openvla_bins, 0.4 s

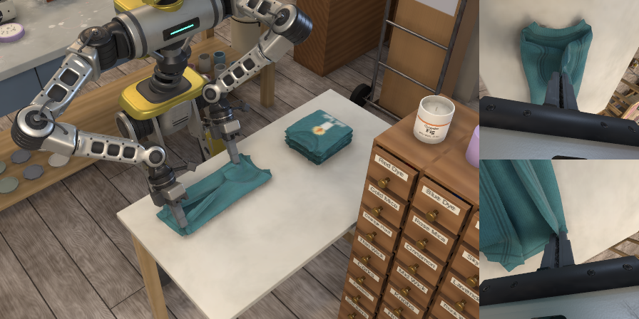R -155 168 1423, 32 87 38, 58 13 -80, 3. L -14 -1 1559, 27 92 28, 40 15 -90, 3. Base. Camera 1139, -2 -72 -70

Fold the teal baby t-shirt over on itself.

127 128 129 126 129 128 0 126 130 133 125 130 128 0 128 128 128
